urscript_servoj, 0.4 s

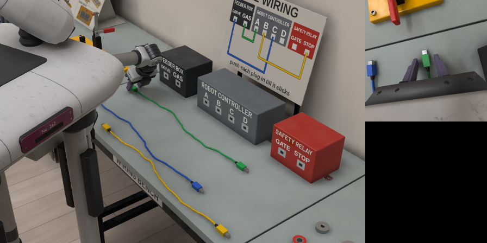R joints -47 91 101 65 120 80 -91, 904 292 21, 20 54 -82, 93 -37 -1, 40. Torso joints 598. Base. Camera -581 -849 1049, 72 44 -54, 53 -85 0
servoj([-0.8280, 1.5929, 1.7647, 1.1337, 2.0894, 1.3996, -1.5942])
rq_move(162)
set_torso([0.598])
set_base([0.000, 0.000, 0.0000])

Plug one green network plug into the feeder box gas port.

servoj([-0.8297, 1.5918, 1.7659, 1.1377, 2.0910, 1.3983, -1.5973])
rq_move(255)
set_base([0.000, 0.000, 0.0001])
